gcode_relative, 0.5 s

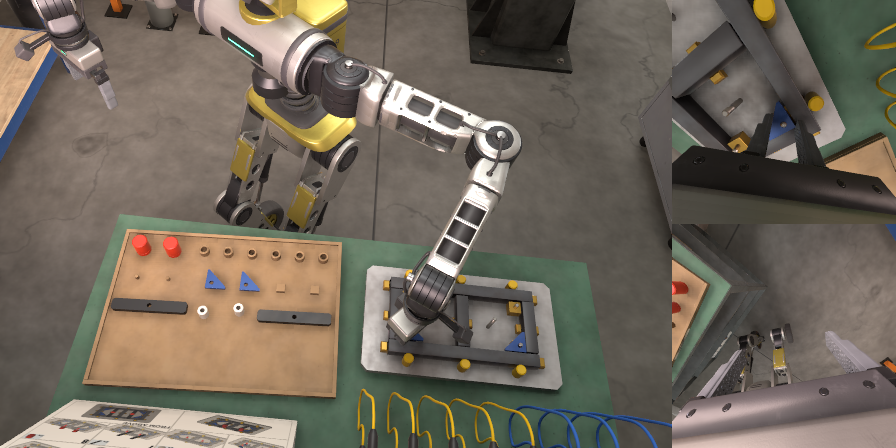R 343 -213 226, 0 0 -100, 0 -100 0, 110. L 247 585 56, 0 0 -100, 99 -15 0, 32. Base. Camera 639 666 1032, -42 -31 -85, -66 75 6

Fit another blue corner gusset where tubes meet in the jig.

T2 G91 G1 X0.6 Y-1.4 Z7.6 A0.0 B0.0 C0.0 S41.6
